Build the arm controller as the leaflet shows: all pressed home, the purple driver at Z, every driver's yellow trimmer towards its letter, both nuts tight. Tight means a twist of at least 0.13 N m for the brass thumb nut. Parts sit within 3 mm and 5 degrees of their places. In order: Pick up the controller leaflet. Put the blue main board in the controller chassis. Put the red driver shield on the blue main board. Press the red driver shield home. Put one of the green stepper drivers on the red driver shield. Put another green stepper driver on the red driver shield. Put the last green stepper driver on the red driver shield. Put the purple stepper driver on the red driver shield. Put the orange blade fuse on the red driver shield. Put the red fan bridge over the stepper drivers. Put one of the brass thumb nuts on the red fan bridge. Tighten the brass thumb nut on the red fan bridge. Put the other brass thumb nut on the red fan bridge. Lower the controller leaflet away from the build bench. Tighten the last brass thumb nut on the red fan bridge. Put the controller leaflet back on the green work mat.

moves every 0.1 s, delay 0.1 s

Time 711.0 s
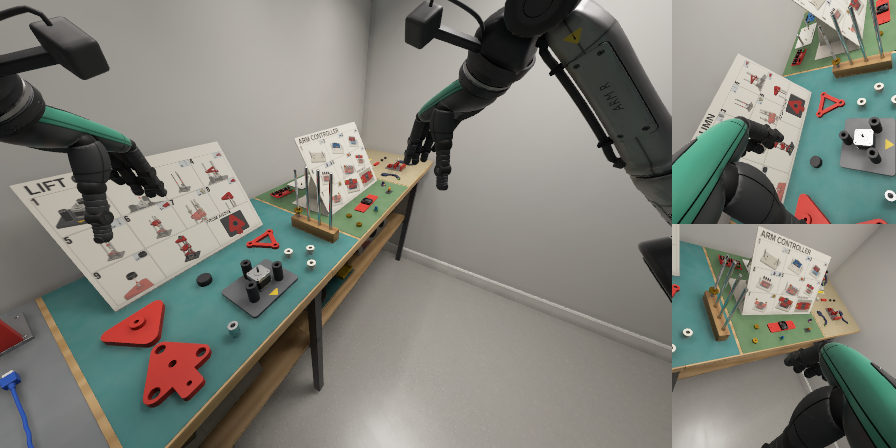C534 R537532343500600500487500599096t515488623i521606624m504606625r487607622l472604602e599539290 L431539318500600500513500401096t515512623i521394624m504394625r487393622l472396602e382546254 E493526

hold
R500497499e502495498 L500497499
R500489498e504485495 L500490499e503495501
R500480498501500500500e505474492 L500481498501500500500e505488501
R501475498e504470491 L501475498e506484502
R501475498e502472493 L501475498e507482502
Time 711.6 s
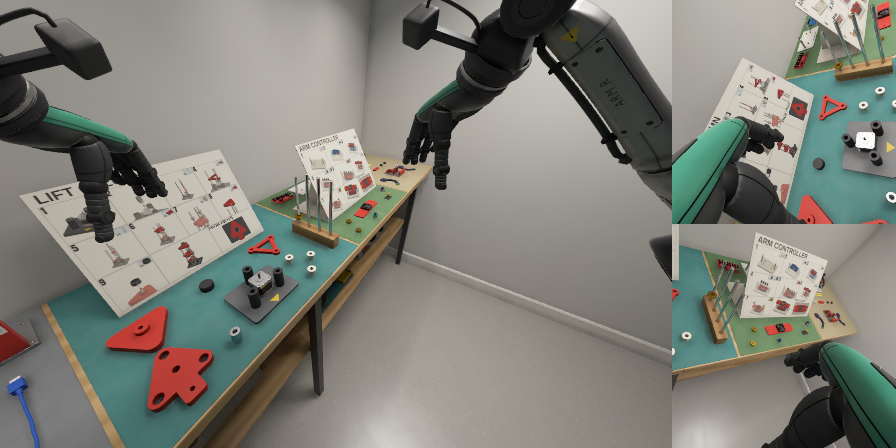C532 R537531345500600501487499599096t515488623i521606624m504606625r487607622l472604602e600536290 L430538320500600501513501401096t515512623i521394624m504394625r487393622l472396602e384547258 E493526

R500478500e501474494 L500477500e505481500
R500481501e501476494 L500481501e504482498
R500481501e501476494 L499482501e504483498
R500481501e501476494 L500481500e504482498
R500481500e501476494 L500481500e504482499
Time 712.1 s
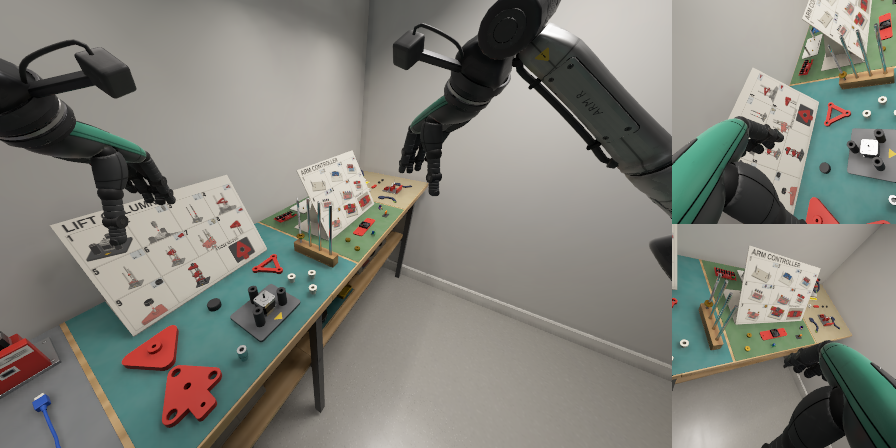C530 R536532350500600501487499599096t515488623i521606624m504606625r487607622l472604602e599535292 L430539325500600500513500401096t515512623i521394624m504394625r487393622l472396602e385550262 E493526

R500482500e501477495 L500482501e504484499
R500487501e502480495 L500487501e504487498
R500495502499500500500e502487496 L500494501499500500500e503493498
Le501499499
hold
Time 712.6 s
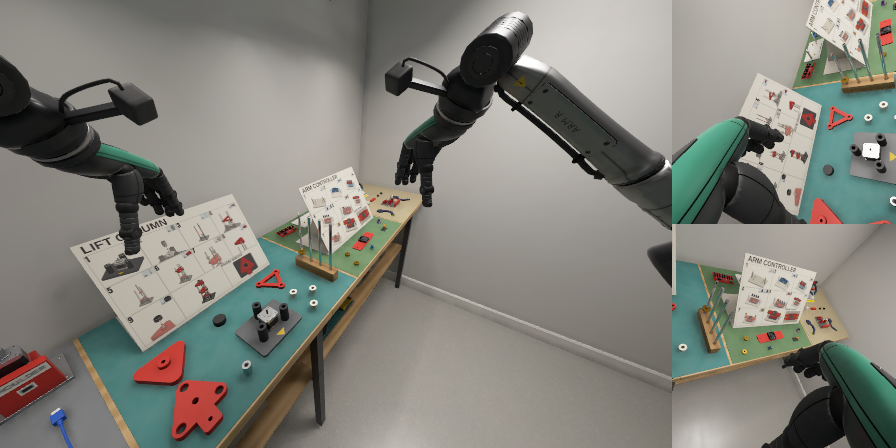C528 R536536353500600500487500599096t515488623i521606624m504606625r487607622l472604602e600535293 L429543328500600499513499401096t515512623i521394624m504394625r487393622l472396602e387554264 E493526

hold
L500498500
hold
B501498501
B503495503
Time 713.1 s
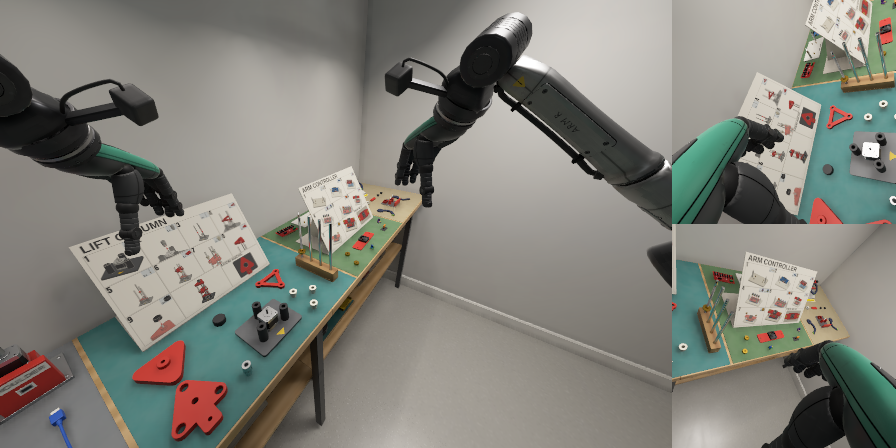C528 R536536353500600500487500599096t515488623i521606624m504606625r487607622l472604602e600535293 L429542328500600499513499401096t515512623i521394624m504394625r487393622l472396602e387554264 E493526

B506490506
B509486510
R502501502 B512481513
B514477515
B517473517
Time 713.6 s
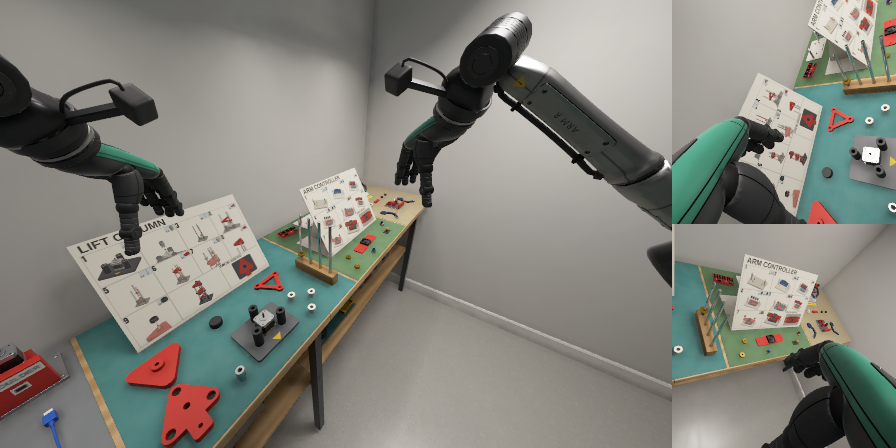C528 R536536353500600500487500599096t515488623i521606624m504606625r487607622l472604602e600535293 L429542328500600500513499401096t515512623i521394624m504394625r487393622l472396602e387554264 E493526

B520469520
B522465523
B524461526
B527458528
B529455530
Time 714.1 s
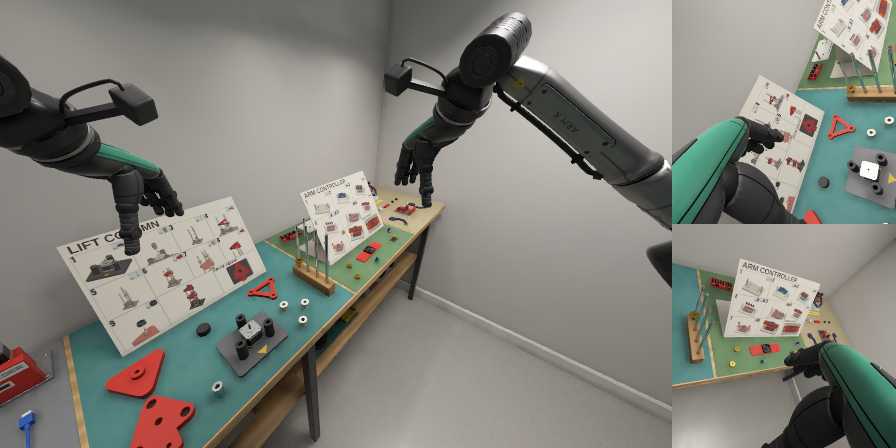C528 R536536353500600500487500599096t515488623i521606624m504606625r487607622l472604602e600535293 L429542328500600500513500401096t515512623i521394624m504394625r487393622l472396602e387554264 E493526

B531452532
B533449533
B535447535
B536444537
B537442538
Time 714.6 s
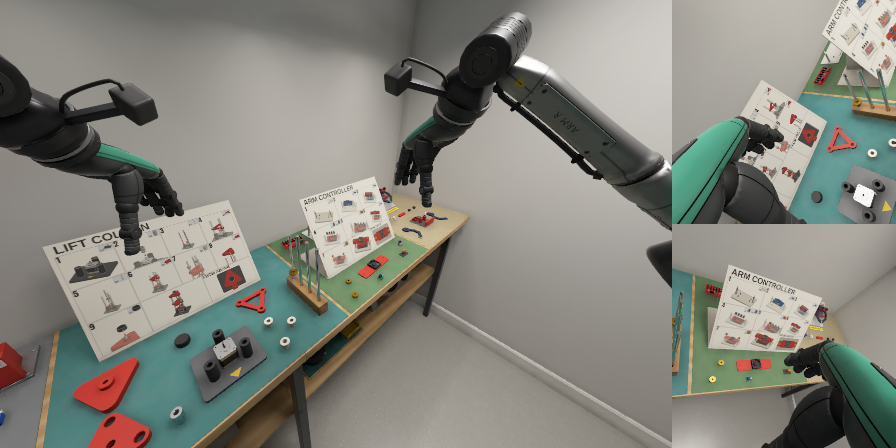C528 R536536353500600500487500599096t515488623i521606624m504606625r487607622l472604602e600535293 L429542328500600500513500401096t515512623i521394624m504394625r487393622l472396602e387554264 E493526

B538441539
B539440540
B540439540
B541439541
B541438541
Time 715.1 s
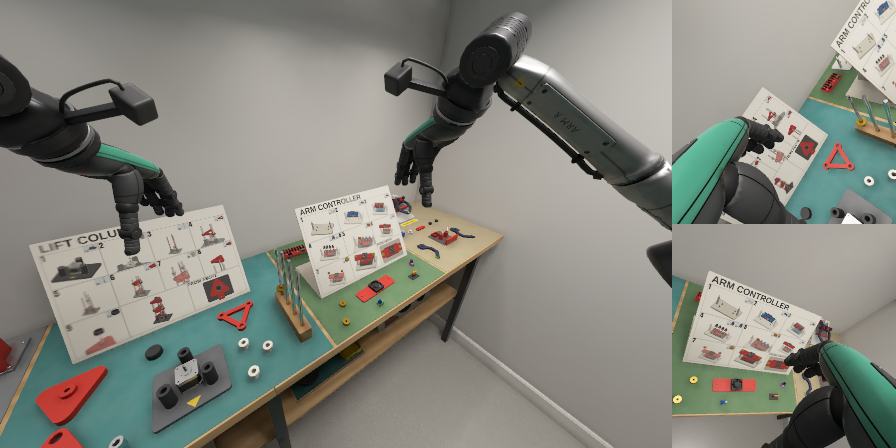C528 R536536353500600500487500599096t515488623i521606624m504606625r487607622l472604602e599535293 L429542328500600500513500401096t515512623i521394624m504394625r487393622l472396602e386554264 E493526

B541438541
B541438541
B540439541
B539440540
B538441539
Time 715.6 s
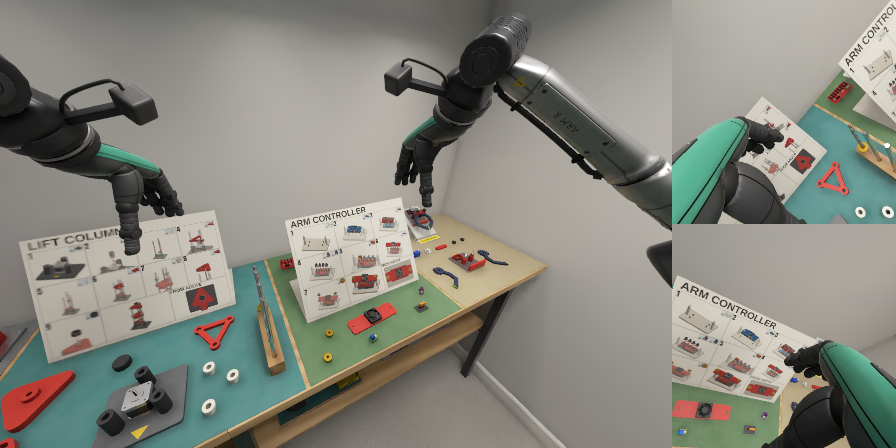C528 R536536353500600500487500599096t515488623i521606624m504606625r487607622l472604602e599535293 L429542328500600499513499401096t515512623i521394624m504394625r487393622l472396602e386554264 E493526

B538442538
B536444537
B535447535
B533449534
B531451532
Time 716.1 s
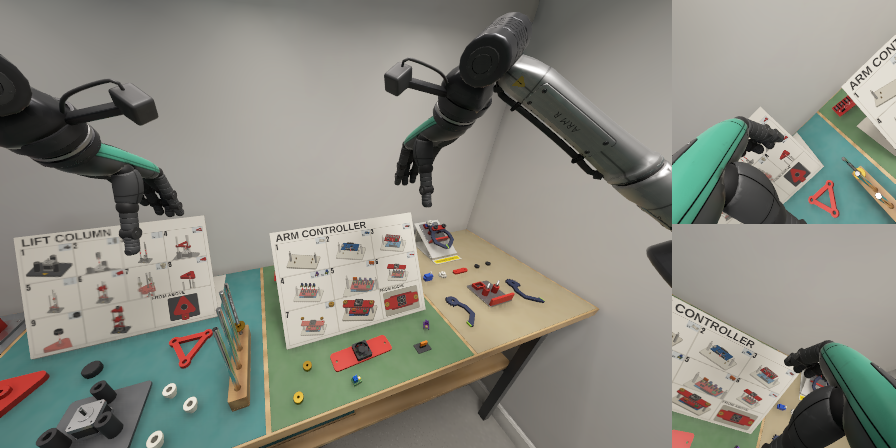C528 R536536353500600500487500599096t515488623i521606624m504606625r487607622l472604602e599535292 L429542328500600499513499401096t515512623i521394624m504394625r487393622l472396602e386554264 E493526

B529454530
B527458528
B525461526
B523465523
B520468521
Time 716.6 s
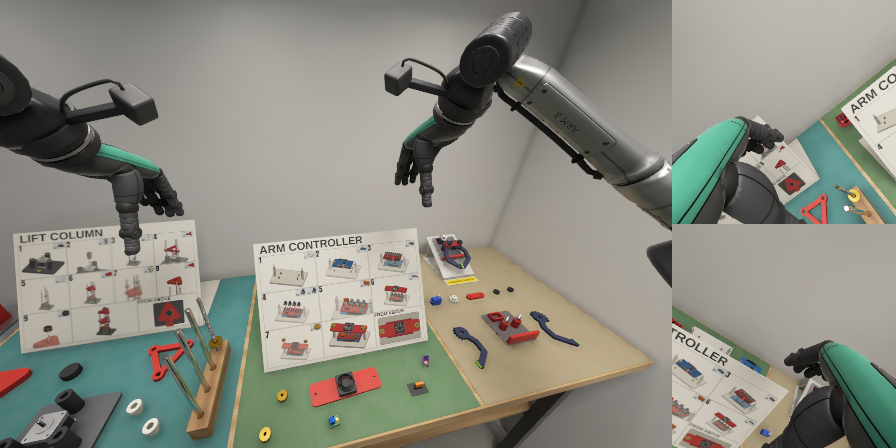C528 R536536353500600500487500599096t515488623i521606624m504606625r487607622l472604602e599535292 L429542328500600499513499401096t515512623i521394624m504394625r487393622l472396602e386554264 E493526

B517472518
B515476515
B512481512
B509485510
B506490507
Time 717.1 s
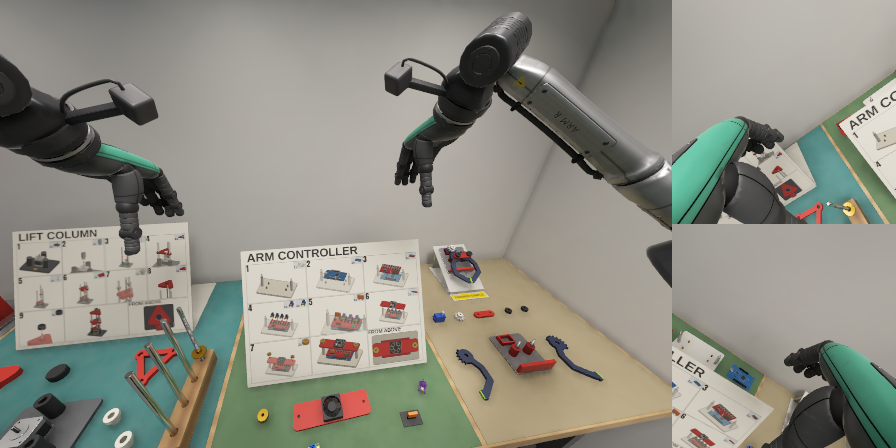C528 R536536353500600500487500599096t515488623i521606624m504606625r487607622l472604602e599535292 L429542328500600499513499401096t515512623i521394624m504394625r487393622l472396602e386554264 E493526

B504494504
hold
hold
hold
hold
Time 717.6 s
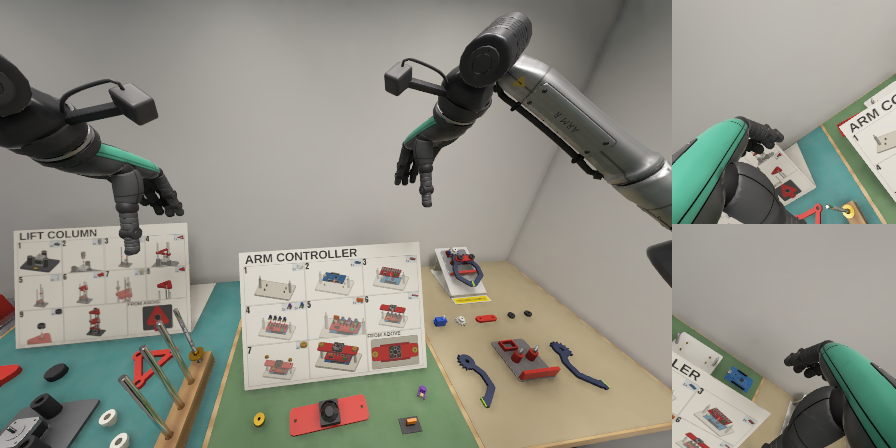C528 R536536353500600500487500599096t515488623i521606624m504606625r487607622l472604602e600535293 L429542328500600499513499401096t515512623i521394624m504394625r487393622l472396602e387554264 E493526

hold
E500501
E501514
E502542
E504573
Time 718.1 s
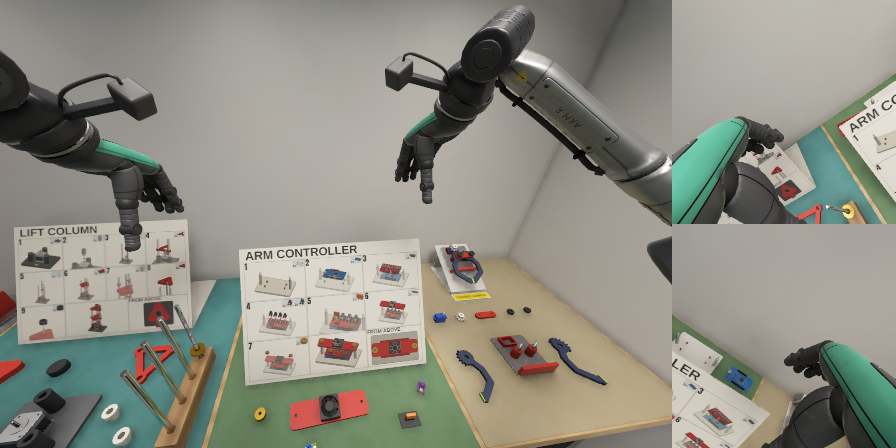C532 R536534353500600500487500599096t515488623i521606624m504606625r487607622l472604602e600534293 L430541328500600499513499401096t515512623i521394624m504394625r487393622l472396602e387553265 E493529

E505595
E505597
E504578
hold
hold
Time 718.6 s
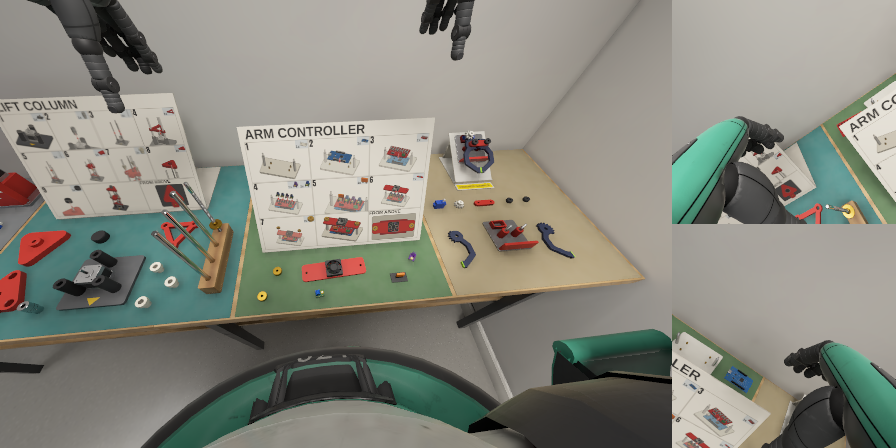C557 R539526357500600500490500599096t515488623i521606624m504606625r487607622l472604602e601525295 L432532335500600499510499401096t515512623i521394624m504394625r487393622l472396602e388544272 E494554

hold
hold
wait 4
R499500499500500501500
R496501498499500503500
R494503497498499506500
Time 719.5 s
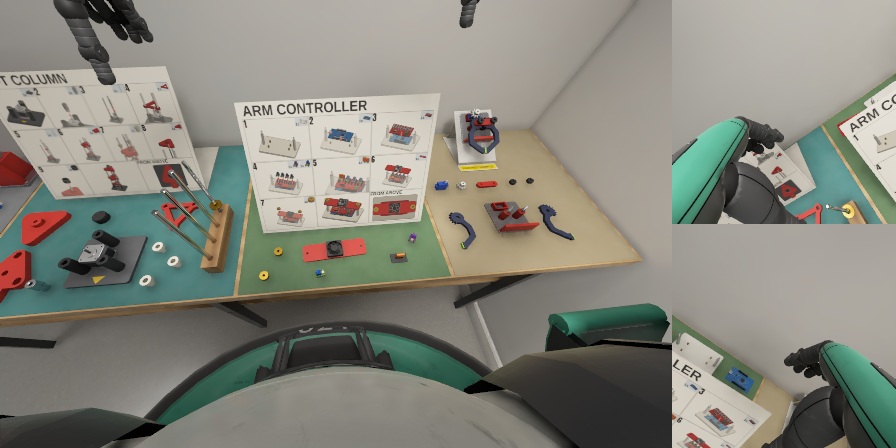C558 R539526357498600499490501600096t515488623i521606624m504606625r487607622l472604602e601525295 L432532335500600499510499401096t515512623i521394624m504394625r487393622l472396602e388543273 E494556

R491504495497499509500e506501495
R488504493496499512500e508500493
R486503491494499515500e507503494
R483502489492499518500e508504493
R481501486491500520500e509506492
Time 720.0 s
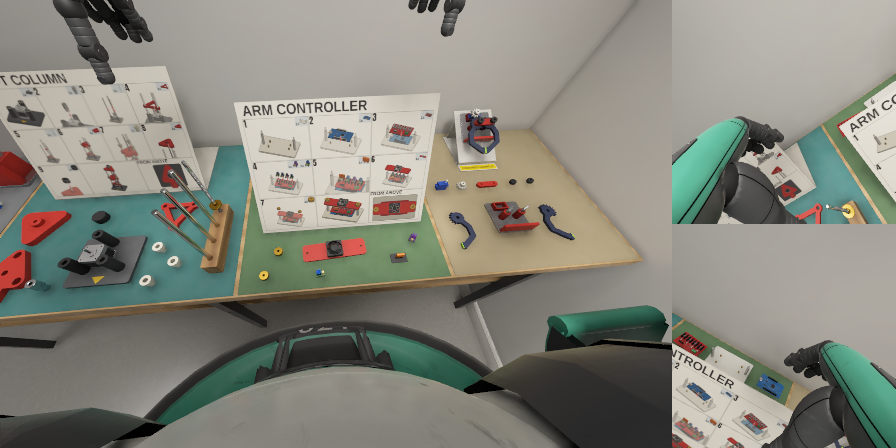C558 R530527353474596489487507599096t515488623i521606624m504606625r487607622l472604602e605526292 L432532335500600499510499401096t515512623i521394624m504394625r487393622l472396602e388543273 E494556

R479498484489501523500e509504491
R479494482486502526500e510503489
R479489479483503529500e512505487
R480485478480504531500e513507486
R482479480477505533500e513507485
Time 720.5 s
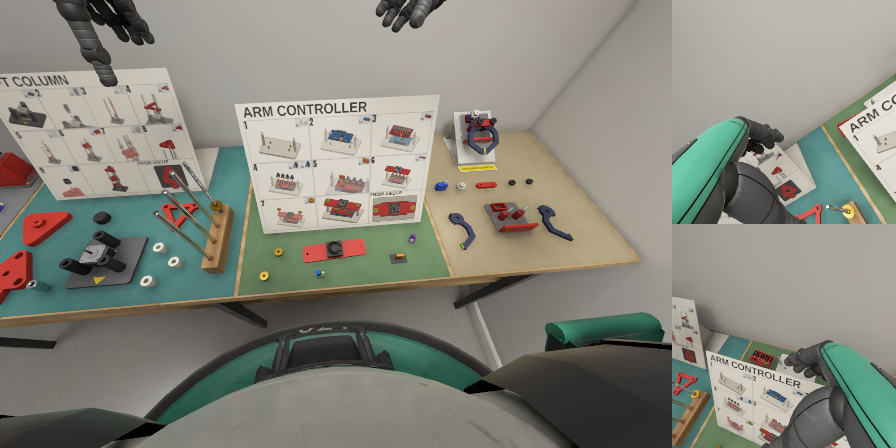C558 R517522342432566469483527595096t515488623i521606624m504606625r487607622l472604602e611529286 L432532335500600499510499401096t515512623i521394624m504394625r487393622l472396602e388543273 E494556

R485471482474507534500e513503483
R491464485470508536500e513502481
R497461489467509537500e513505481
R505458496464510537500e513504480
R513458504460511538500e512502479
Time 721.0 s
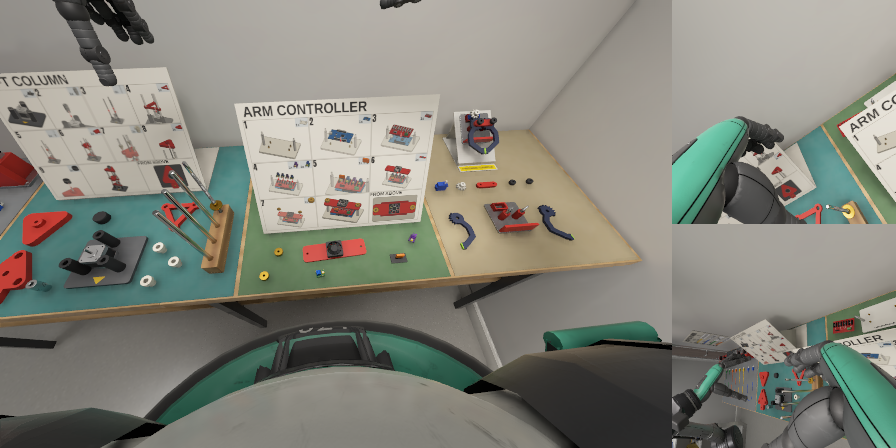C558 R512500335406488467467560572096t515488623i521606624m504606625r487607622l472604602e617531277 L432532335500600499510499401096t515512623i521394624m504394625r487393622l472396602e388543273 E494556

R522459513458511538500e513500476
R530465521455511539500e511500477
R537473528453512539500e511499476
R543483533452512539500
R548496536451512539500
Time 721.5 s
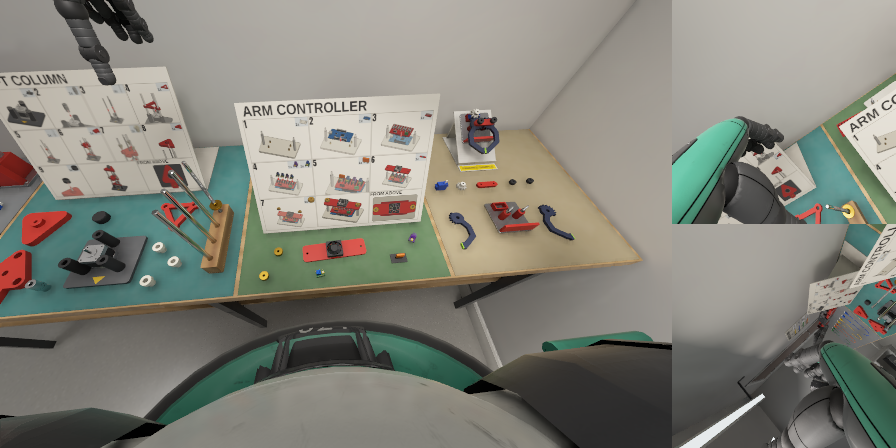C558 R531481349441424528428565526096t515488623i521606624m504606625r487607622l472604602e623530264 L432532335500600499510499401096t515512623i521394624m504394625r487393622l472396602e388543273 E494556

R552510537451512539500
R553523535451513539500
R551535529451514538500
R549546522452515537500
R546555513454516536500
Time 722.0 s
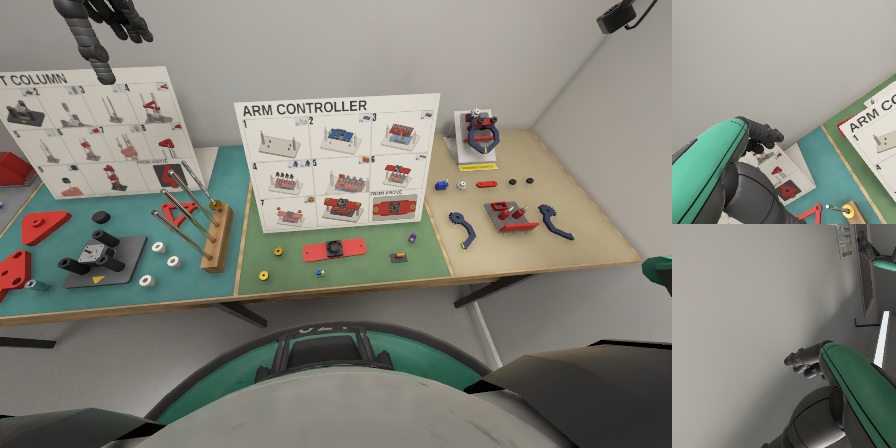C558 R561497369505465594401513510096t515488623i521606624m504606625r487607622l472604602e627527252 L432532335500600499510499401096t515512623i521394624m504394625r487393622l472396602e388543273 E494556

R543559503455517535500
R539561493457518534500
R536561485459519532500
R534556478462521530500
R532549472465522527500
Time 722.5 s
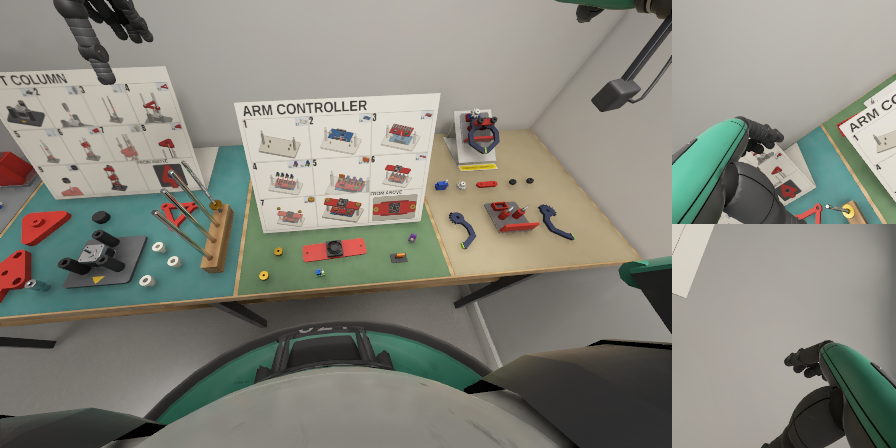C558 R584533364532553579417475550096t515488623i521606624m504606625r487607622l472604602e627520240 L432532335500600499510499401096t515512623i521394624m504394625r487393622l472396602e388543273 E494556

R531541469468522525500
R529533467472522523500
R527525468475521521500
R525517469479520519500
R523511472482519517500e494485485
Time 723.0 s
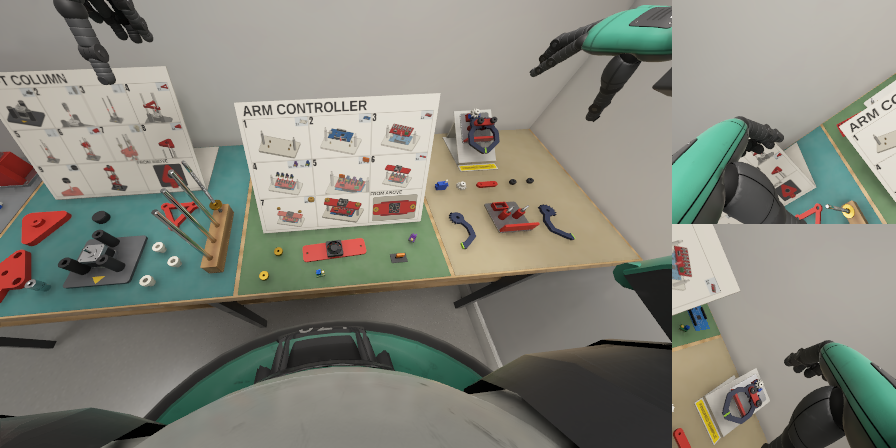C558 R599552344521593529456482588096t515488623i521606624m504606625r487607622l472604602e625513229 L432532335500600499510499401096t515512623i521394624m504394625r487393622l472396602e388543273 E494556

R520506475485518514500e494485487
R516503478487516512500e495489489
R513500481490513510500e495490491
R511499485492511508500e495491493
R508499489494508506500e496493495
